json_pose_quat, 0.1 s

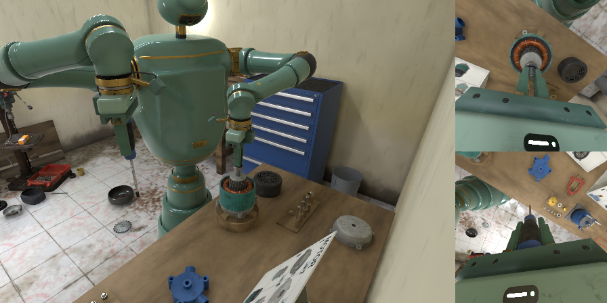R 425 -332 413, 0 0 -100, 87 -49 0, 29. L 379 13 242, 0 0 -100, -52 85 0, 12. Base. Camera 971 -456 676, -72 52 -47, 58 82 1
{"right": {"position": [0.425, -0.332, 0.413], "rotation": [0.001, -0.864, -0.503, -0.002], "gripper": 0.029}, "left": {"position": [0.379, 0.013, 0.242], "rotation": [0.000, -0.271, 0.963, 0.000], "gripper": 0.012}, "base": [0.000, 0.000, 0.000]}

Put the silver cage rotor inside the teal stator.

{"right": {"gripper": 0.019}, "left": {"position": [0.378, 0.014, 0.236], "rotation": [0.001, -0.271, 0.963, 0.001], "gripper": 0.000}}
